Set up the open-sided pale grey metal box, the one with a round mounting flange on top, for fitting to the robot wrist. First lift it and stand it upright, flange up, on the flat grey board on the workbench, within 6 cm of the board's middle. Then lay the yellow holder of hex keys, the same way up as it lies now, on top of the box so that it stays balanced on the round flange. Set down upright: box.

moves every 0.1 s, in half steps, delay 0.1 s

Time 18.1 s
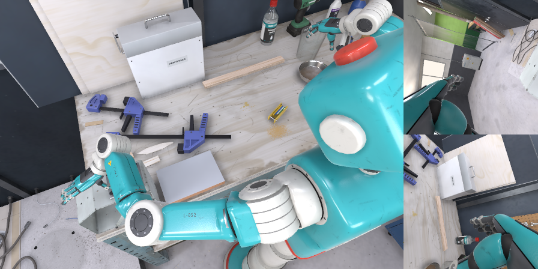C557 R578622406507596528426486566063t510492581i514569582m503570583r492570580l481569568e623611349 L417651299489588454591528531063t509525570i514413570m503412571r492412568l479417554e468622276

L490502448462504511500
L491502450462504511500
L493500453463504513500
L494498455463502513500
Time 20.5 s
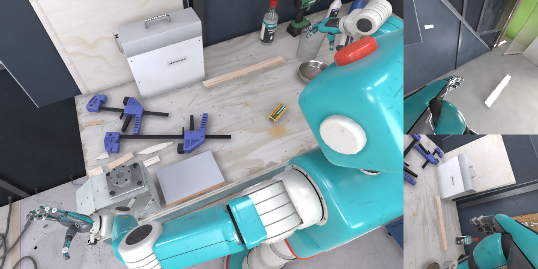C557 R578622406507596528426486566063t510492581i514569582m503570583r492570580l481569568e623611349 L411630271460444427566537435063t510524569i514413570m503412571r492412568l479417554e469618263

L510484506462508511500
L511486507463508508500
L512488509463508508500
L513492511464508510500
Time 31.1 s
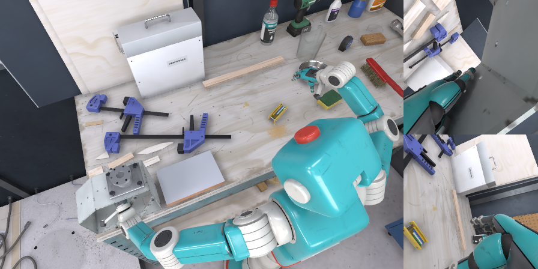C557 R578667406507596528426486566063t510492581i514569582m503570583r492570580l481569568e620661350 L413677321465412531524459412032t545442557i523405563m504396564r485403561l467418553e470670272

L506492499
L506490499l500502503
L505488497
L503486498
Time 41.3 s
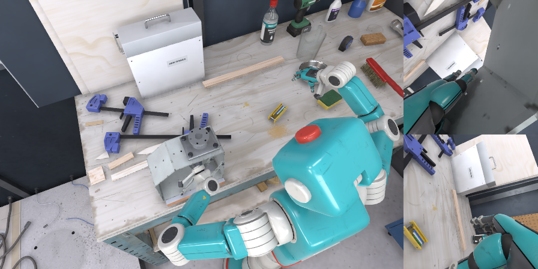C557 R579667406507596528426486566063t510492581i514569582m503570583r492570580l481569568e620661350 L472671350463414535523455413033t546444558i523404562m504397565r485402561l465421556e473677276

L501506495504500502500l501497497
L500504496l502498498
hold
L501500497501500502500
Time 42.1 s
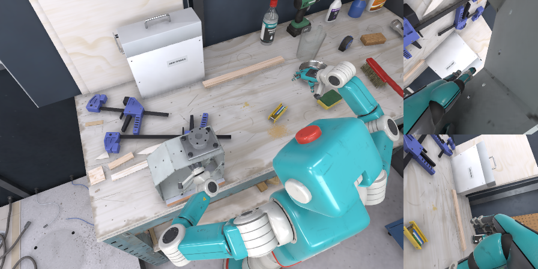C557 R578667406507596528426486566063t510492581i514569582m503570583r492570580l481569568e620661350 L472673349464413533523457412032t546442557i523404562m504397565r485402562l467419554e473678275

L510502462503500501500
L511500452503500501500
L512498446
L514498445
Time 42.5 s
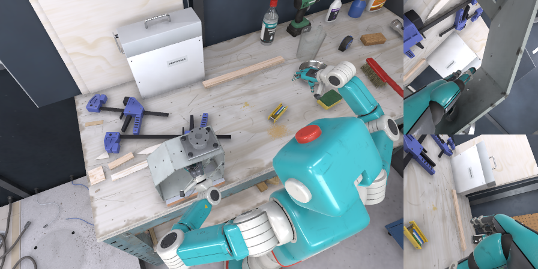C557 R579667406507596528426486566063t510492581i514569582m503570583r492570580l481569568e620661350 L474673340465412532523459412032t546442557i523404562m504397565r485402562l467419554e472675270

L518498448
L520498448
L521500446
L521500446
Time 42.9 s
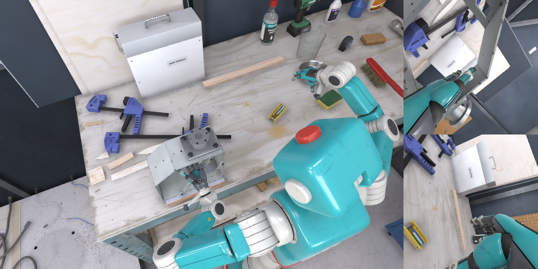C557 R579667406507596528426486566063t510492581i514569582m503570583r492570580l481569568e620661350 L478673329465412532523459412032t546442557i523404562m504397565r485402562l467419554e471671264

L521500446
L520498448
L518500452
L512500458
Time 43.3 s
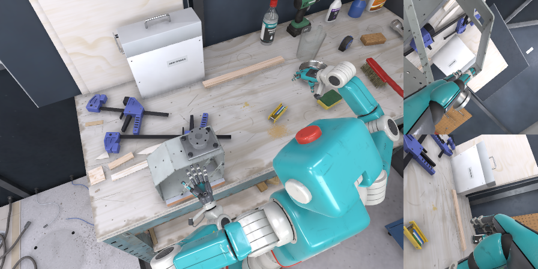C557 R579667406507596528426486566063t510492581i514569582m503570583r492570580l481569568e620661350 L482673319465412532523459412032t546442557i523404562m504397565r485402562l467419554e471667260

L496498458
L479496457
L467496459
L461496465
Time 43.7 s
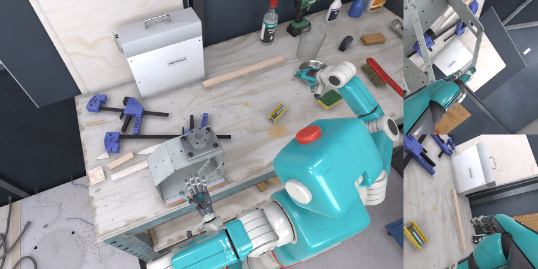C557 R579667406507596528426486566063t510492581i514569582m503570583r492570580l481569568e620661350 L478673311465412532523459412032t546442557i523404562m504397565r485402562l467419554e470660258

L457494470
L456494473
L458494476
L458494476
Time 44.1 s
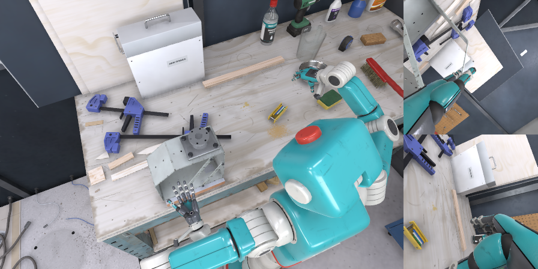C557 R578667406507596528426486566063t510492581i514569582m503570583r492570580l481569568e620661350 L469672305465412532523459412032t546442557i523404562m504397565r485402562l467419554e469651258

L458494476
L458494476
L458494476
L457492474
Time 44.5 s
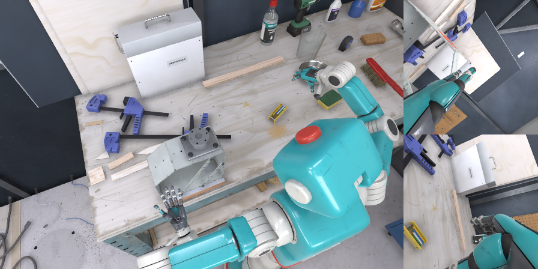C557 R578667406507596528426486566063t510492581i514569582m503570583r492570580l481569568e620661350 L460671301465412532523459412032t546442557i523404562m504397565r485402562l467419554e469645259

L455492475
L453492477
L453492477
L453490477
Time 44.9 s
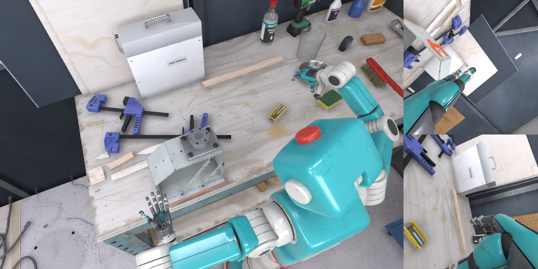C557 R578667406507596528426486566063t510492581i514569582m503570583r492570580l481569568e620661350 L450669296465412532523459412032t546442557i523404562m504397565r485402562l467419554e469641259

L453490477
L454490478
L463492480
L475494485
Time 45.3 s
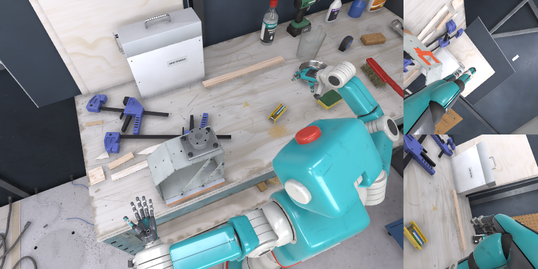C557 R578667406507596528426486566063t510492581i514569582m503570583r492570580l481569568e620661350 L440667292465412532523459412032t546442557i523404562m504397565r485402562l467419554e469640259

L488496491
hold
hold
hold
hold
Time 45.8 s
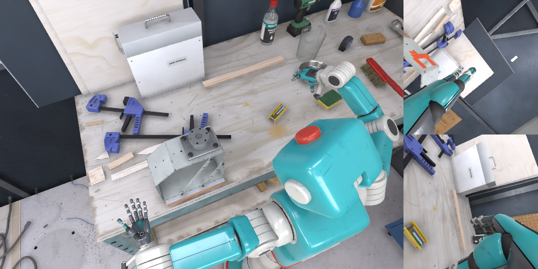C557 R578667406507596528426486566063t510492581i514569582m503570583r492570580l481569568e620661350 L438667291465412532523459412032t546442557i523404562m504397565r485402562l467419554e469640259

hold
L502502499
hold
hold
hold
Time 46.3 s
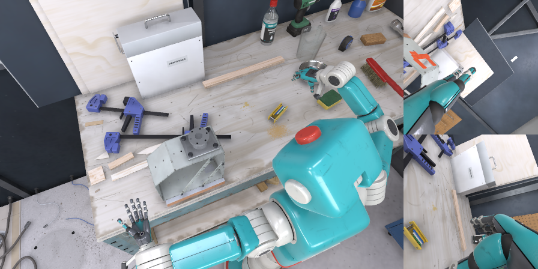C557 R578667406507596528426486566063t510492581i514569582m503570583r492570580l481569568e620661350 L438667291465412532523459412032t546442557i523404562m504397565r485402562l467419554e469640259

R503502498 L502502499
R503514498e495518503 L502512499e501516497
R503530498e493536504 L502528496e501530497
R502544496e493550504 L502542496e501544497
R501552497e496554500 L502552499e499554498
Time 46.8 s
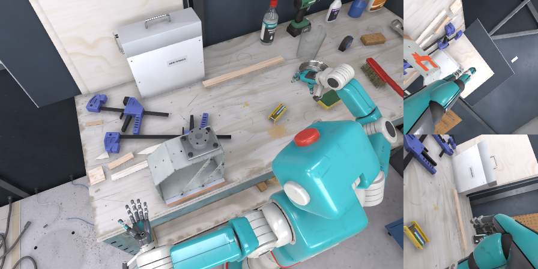C557 R578672406507596528426486566063t510492581i514569582m503570583r492570580l481569568e620668350 L438672291465412532523459412032t546442557i523404562m504397565r485402562l467419554e469646259

R502552499e496552500 L502550499e499554498
R503544498e497546502 L503544498e500546500
R503542498e497546502 L503542498e500544500
R502542496e497546502 L503542498e500544500
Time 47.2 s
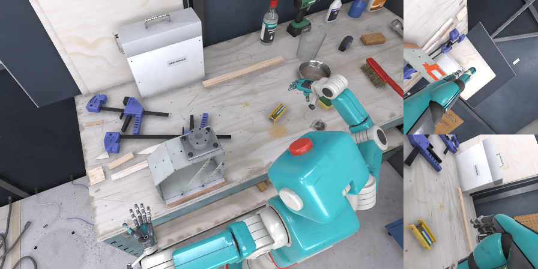C557 R578682406507596528426486566063t510492581i514569582m503570583r492570580l481569568e620678350 L438682292465412532523459412032t546442557i523404562m504397565r485402562l467419554e469656258

R502542496e495546503 L503542498e500544500
R503542498e495546503 L503540498e500542500
R503540498e495544503 L502538499e500540500
R503532498e494540506 L502532499e500534500
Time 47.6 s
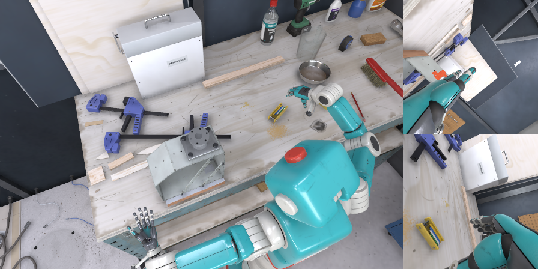C557 R578691406507596528426486566063t510492581i514569582m503570583r492570580l481569568e619687350 L438691292465412532523459412032t546442557i523404562m504397565r485402562l467419554e469665258

R502520496e492532507 L502520496e503522501
hold
hold
L503498498
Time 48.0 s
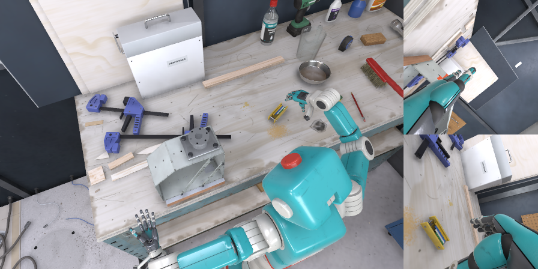C557 R578695406507596528426486566063t510492581i514569582m503570583r492570580l481569568e619691351 L438695291465412532523459412032t546442557i523404562m504397565r485402562l467419554e470668258

hold
R502500499
hold
R501502502
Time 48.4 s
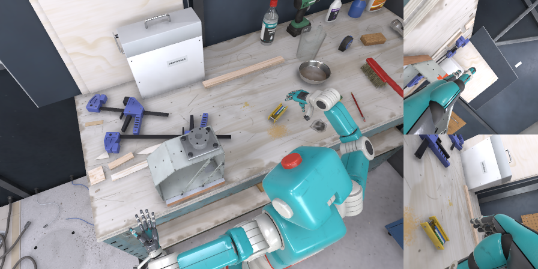C557 R578695406507596528426486566063t510492581i514569582m503570583r492570580l481569568e619691351 L438695291465412532523459412032t546442557i523404562m504397565r485402562l467419554e470668258

R500506507
R498512513
R499516517
R496518521
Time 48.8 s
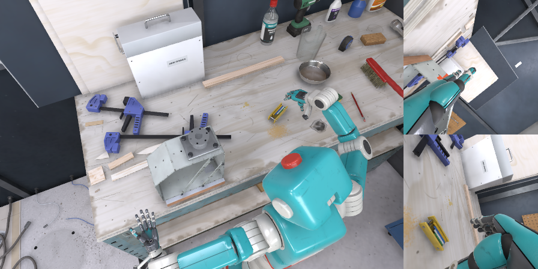C557 R578697409507596528426486566063t510492581i514569582m503570583r492570580l481569568e617692352 L438695291465412532523459412032t546442557i523404562m504397565r485402562l467419554e470668258

R494522525
R493528527
R491534528
R491538531
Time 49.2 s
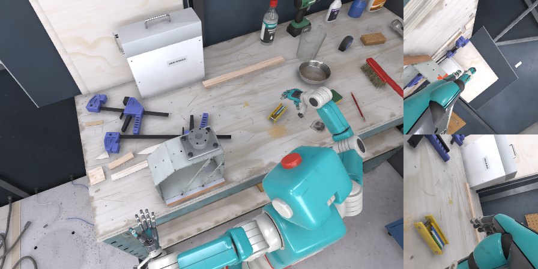C557 R576703415507596528426486566063t510492581i514569582m503570583r492570580l481569568e613694354 L438695291465412532523459412032t546442557i523404562m504397565r485402562l467419554e470668258

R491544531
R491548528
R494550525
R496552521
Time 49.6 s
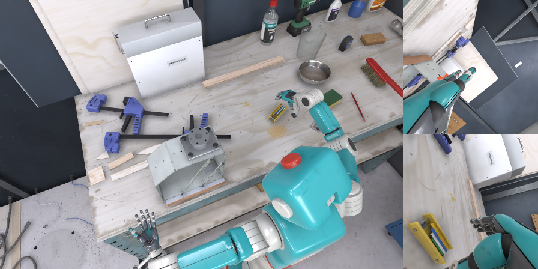C557 R573713421507596528426486566063t510492581i514569582m503570583r492570580l481569568e607696355 L438695291465412532523459412032t546442557i523404562m504397565r485402562l467419554e470668258

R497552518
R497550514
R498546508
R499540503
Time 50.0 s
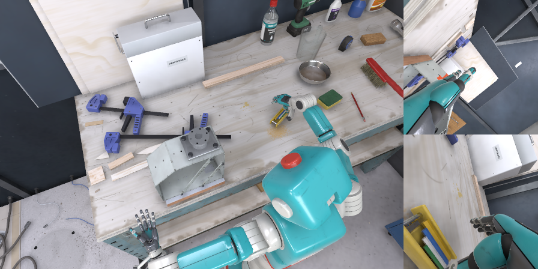C557 R572723425507596528426486566063t510492581i514569582m503570583r492570580l481569568e603698355 L438695291465412532523459412032t546442557i523404562m504397565r485402562l467419554e470668258

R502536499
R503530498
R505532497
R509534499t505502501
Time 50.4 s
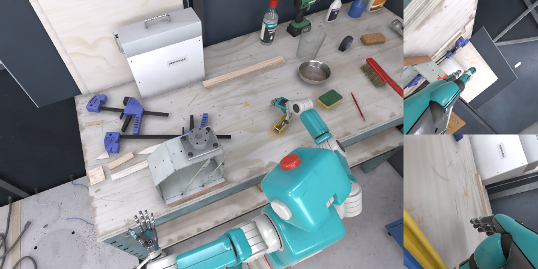C557 R570727424508596528426487566063t503490579i514569582m503570583r492570580l481569568e601699356 L437695290464412531523459412032t546442557i523404562m504397565r485402562l467419554e470668258

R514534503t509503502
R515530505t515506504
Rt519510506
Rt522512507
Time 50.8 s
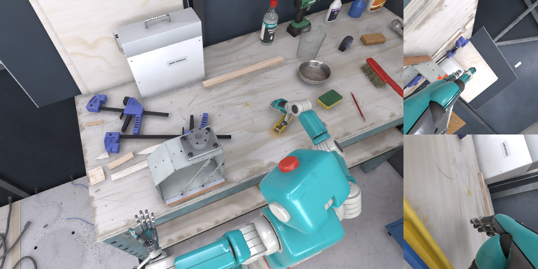C557 R571729425510596527426489567063t497485576i514569582m503570583r492570580l481569568e600699356 L438695291465412532523459412032t546442557i523404562m504397565r485402562l467419554e470667258

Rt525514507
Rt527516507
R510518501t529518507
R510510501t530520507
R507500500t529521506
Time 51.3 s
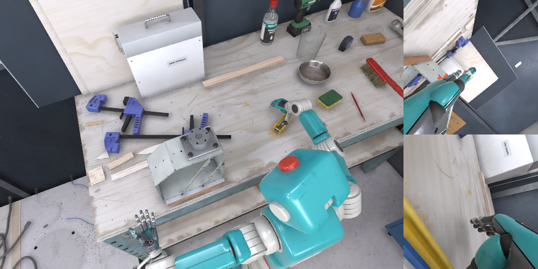C557 R572728425511596527426489567063t500486577i514569582m503570583r492570580l481569568e601699356 L438695291465412532523459412032t546442557i523404562m504397565r485402562l467419554e470667258

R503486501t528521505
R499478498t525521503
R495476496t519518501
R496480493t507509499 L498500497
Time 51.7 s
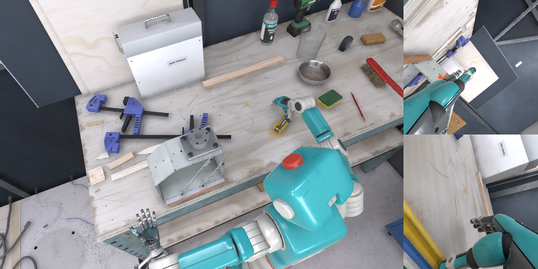C557 R573725425508596527426488566056t526504583i514569582m503570583r492570580l481569568e602698356 L438695292465412532523459412032t546442557i523404562m504397565r485402562l467419554e470668258

R501486490t490491500
R506492487501498502500t484485499
R509494480t485485499 L505498497
R510496473t490492498
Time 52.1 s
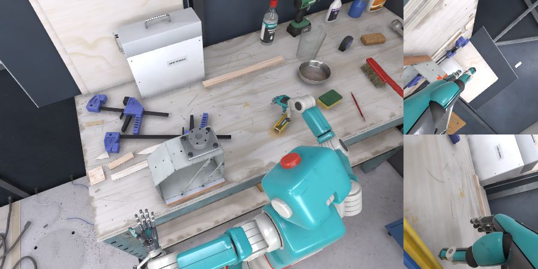C557 R572723424507596528426486565062t517498583i514569582m503570583r492570580l481569568e605699355 L438695291465412532523459412032t546442557i523404562m504397565r485402562l467419554e470668258

R510496466500498500500
R511498461500496500500
R513498455t499499500
R512498458
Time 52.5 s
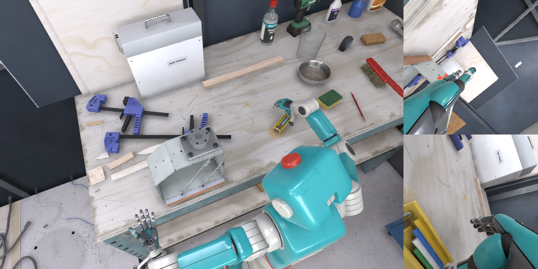C557 R574722417507596528424486564063t511493581i514569582m503570583r492570580l481569568e612702350 L438695291465412532523459412032t546442557i523404562m504397565r485402562l467419554e470668258

R510500466500498500500
R507500477
hold
hold
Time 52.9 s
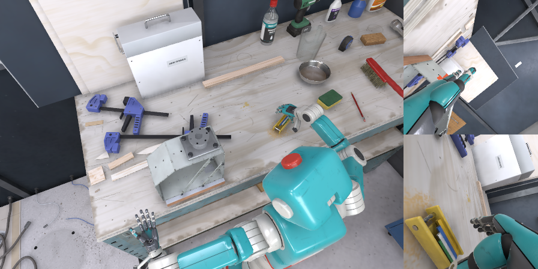C557 R575722411506596529424486563063t510492581i514569582m503570583r492570580l481569568e616702348 L438695291465412532523459412032t546442557i523404562m504397565r485402562l467419554e470668258

hold
hold
hold
R504498495
hold
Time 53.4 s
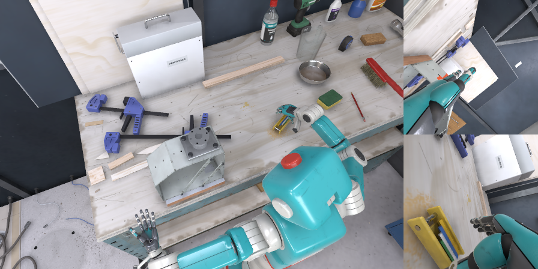C557 R575722411506596529424486563063t510492581i514569582m503570583r492570580l481569568e616702348 L438695292465412532523459412032t546442557i523404562m504397565r485402562l467419554e470668258

hold
hold
R503506498t500503501i500497501r500495500l500496502
R503514498t500515503i500492502m500496501
R502522496t500504501i500497501m500495500l500497501
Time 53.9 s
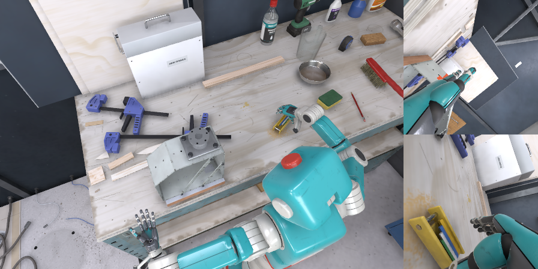C557 R576723411507596529424486563062t510496582i514566583m503569583r492566580l481566569e617703347 L438695291465412532523459412032t546442557i523404562m504397565r485402562l467419554e470668258

R502528496500502500500t500513502i500494501
R503530498t501530497i499485501m500491500
R503530498t500503500i500499500m500498500
R502524499501502502500t501517497i500492500m500494500
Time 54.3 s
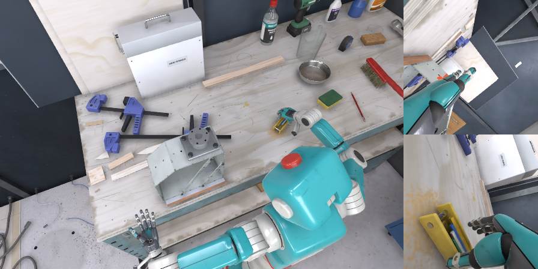C557 R576729410507596528424486564035t510514584i513557585m503562583r492565580l481565569e616705346 L438695291465412532523459412032t546442557i523404562m504397565r485402562l467419554e470668258

R501518497t500479498i501508498m500504500l501499501
R501510497t500482498
Rt500480497i500508498
Rt500494498i500503499l500501500
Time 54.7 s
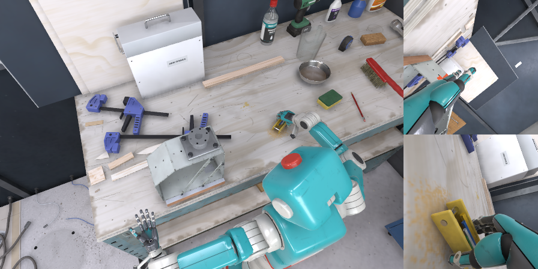C557 R575732410506596529425486565055t510499583i514564583m503564583r492565580l482564570e616706345 L438695292465412532523459412032t546442557i523404562m504397565r485402562l467419554e470668258

R503498498i500499500
Rt500502501
hold
Rt500507500i500494500m500496499r500495500l500496502
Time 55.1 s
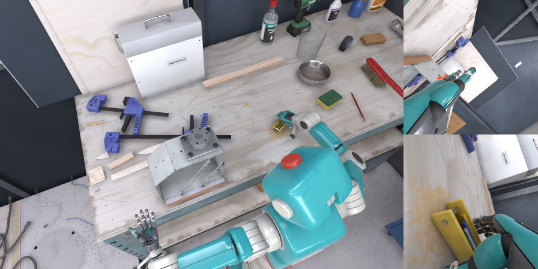C557 R576732410506596529425486565058t510496582i514564583m503565583r492565580l482565570e616706345 L438695291465412532523459412032t546442557i523404562m504397565r485402562l467419554e470668258

Rt500504500m500496500
Rt500503500i500495500m500495500r500495500l500496502
Rt500504500i500494500m500495500r500495500l500495501
Ri500494500m500495500r500495500l500495501
